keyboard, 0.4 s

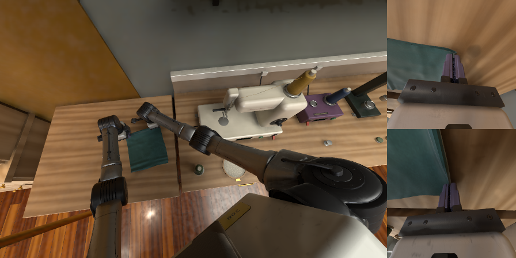R -233 742 311, 0 100 -2, -31 2 95, 2. L -404 746 247, 0 100 -1, -32 1 95, 3. Base. Head -34 69. Camera 775, 0 93 36, 100 0 0

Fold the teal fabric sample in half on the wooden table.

R> a2 f9 w6 k1 x2 L> a1 f6 w4 k2 l1 z3
